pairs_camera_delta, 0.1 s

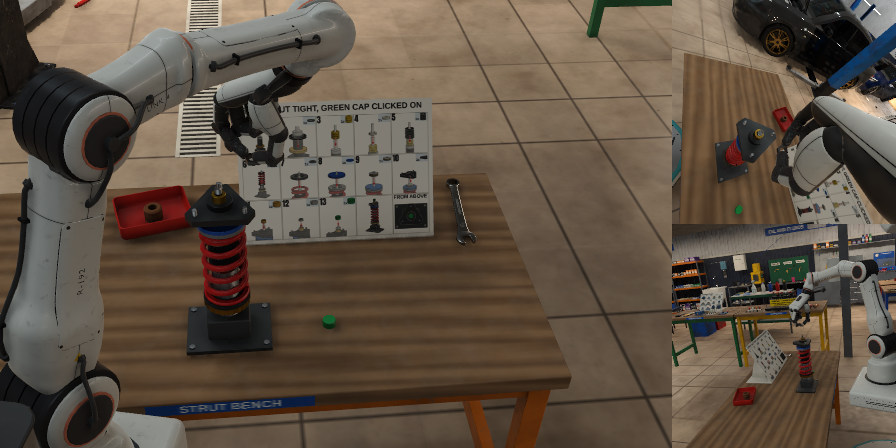R -138 -106 1358, 2 78 62, -80 -36 48, 4, tips 25 48 155, 26 83 156, 9 64 91, -14 60 82, -31 58 74. Base. Camera 1861, 2 -78 -63

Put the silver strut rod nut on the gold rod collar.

position x=-43 y=+7 z=-7 rotation rx=-0.7 ry=-2.1 rz=-0.6 grip=-4 thumb thumb_x=+0 thumb_y=+4 thumb_z=-1 index index_x=+1 index_y=-4 index_z=-2 middle middle_x=+0 middle_y=+0 middle_z=+0 ring ring_x=+0 ring_y=+0 ring_z=+0 little little_x=+0 little_y=+0 little_z=+0 | base forward=+0 left=+0 turn_left=+0.0
